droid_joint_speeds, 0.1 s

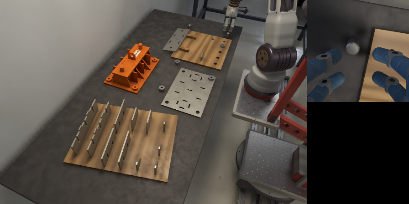R joints 57 24 115 0 41 -158, 556 -407 72, 0 0 -100, -18 98 0, 39, tips 18 -28 147, 18 27 147, -18 28 146, -18 -27 147. Torso joints 380. Base. Camera 469 967 840, 27 -60 -75, -92 -40 0

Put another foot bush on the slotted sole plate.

[-0.29, -0.32, 0.45, 0.00, -0.14, 0.29, 0.69, 0.000, 0.000, 0.000, 0.000, 0.000, 0.000, 0.000, 0.000, 0.000, 0.000, 0.000, 0.000, 0.000, 0.000, 0.000, 0.00]
